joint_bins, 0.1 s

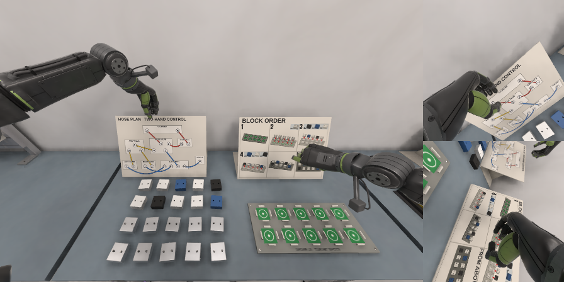R joints 113 92 -121 122 70 -29 -40, 472 -364 1035, 64 -30 -71, 42 91 0, 10, tips 17 29 106, 18 65 108, 6 43 74, -10 40 66, -21 39 60. L joints 113 41 -101 76 91 -70 28, 610 238 1165, -9 1 -100, -99 13 9, 23, tips 16 -30 124, 21 -67 125, 4 -69 125, -12 -70 121, -28 -72 109. Torso joints 468. Base. Head 0 40. Camera 107 -1 1447, 76 0 -65, 0 -100 0

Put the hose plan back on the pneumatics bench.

128 128 128 128 128 128 128 29 128 128 128 128 128 128 128 128 128 128 128 128 128 128 128 128 128 128 128 128 128 128 80 128 128 128 128 128 128 128 128 128 128 128 128 128 128 128 128 128 128 128 128 128
